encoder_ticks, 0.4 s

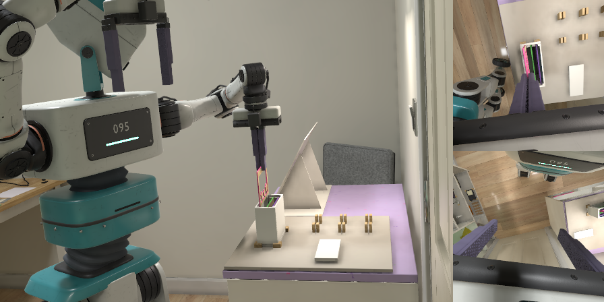R joints 141 17 -82 81 -41 115 -101, 300 -54 1348, 0 0 -100, 0 100 0, 128. L joints 94 99 -70 134 105 -110 -31, 252 405 1069, -2 4 -100, 92 39 0, 2. Torso joints 404. Base. Camera 1144 -856 1396, -62 77 -18, 79 61 -9
3655,2240,1112,2966,1585,3358,900,128,3112,3179,1253,3570,3244,802,1697,2,404,0,0,2048

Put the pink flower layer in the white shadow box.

3659,2236,1113,2956,1586,3365,897,128,3120,3192,1247,3565,3252,817,1681,0,400,0,0,2048
